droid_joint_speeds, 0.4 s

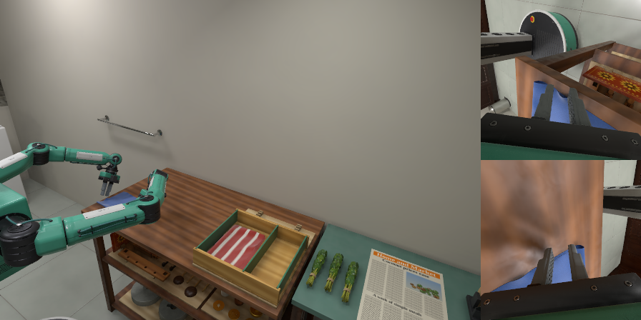R joints 86 24 -94 65 -62 103 -45, 622 -137 31, -56 14 -82, -82 0 57, 23. L joints 93 24 -110 61 -52 99 -54, 636 179 28, -56 -14 -81, 82 -1 -57, 23. Torso joints 539. Base. Camera -193 -1162 912, 80 44 -41, 50 -86 5

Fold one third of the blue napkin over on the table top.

[0.22, 0.11, -0.04, 0.32, -0.06, -0.16, 0.05, 0.73, 0.28, 0.23, -0.08, 0.52, -0.06, -0.31, 0.16, 0.79, -0.014, 0.000, 0.000, 0.000]
